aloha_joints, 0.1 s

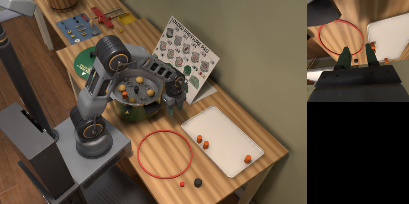R joints 18 20 120 -10 41 94, 420 -142 172, -4 -11 -99, 97 -25 -1, 40. Torso joints 543. Base. Camera -262 -660 1254, 46 44 -77, 69 -73 0
[0.319, 0.343, 2.086, -0.179, 0.719, 1.642, 0.43, 0.543, 0.000, 0.000, 0.000]

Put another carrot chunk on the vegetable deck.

[0.440, 0.484, 1.952, -0.188, 0.700, 1.608, 0.43, 0.543, 0.000, 0.000, 0.000]
